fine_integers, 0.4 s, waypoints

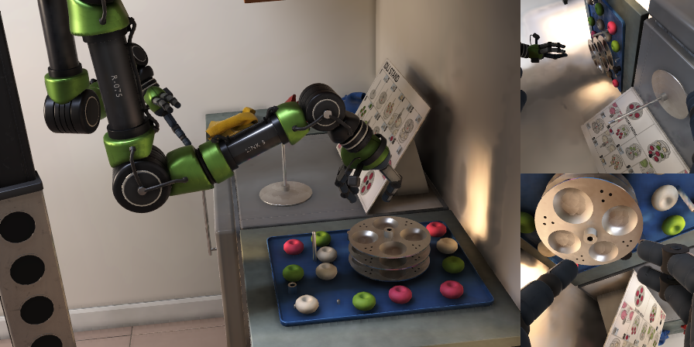R 527 -305 1053, 26 27 -93, -71 71 1, 48, tips 0 -33 146, 12 32 147, -12 32 147. L 345 299 1046, 18 -92 -35, 30 39 -87, 126, tips 0 75 145, 12 -74 147, -12 -74 147. Base. Camera -177 -1369 1704, 37 83 -42, 90 -43 -7
52690,-30494,105325,-10657,25717,2125,4752,0,-3282,14554,1151,3180,14682,-1151,3181,14682,34518,29857,104551,2169,23367,-15628,12610,0,7519,14543,1151,-7407,14654,-1151,-7407,14654,0,0,0

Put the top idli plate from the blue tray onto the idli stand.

52666,-30538,105320,-10655,25708,2117,4804,0,-3358,14599,1151,3217,14687,-1152,3218,14687,34495,29813,104572,2180,23357,-15625,12610,0,7519,14542,1152,-7410,14652,-1151,-7410,14652,1356,598,91
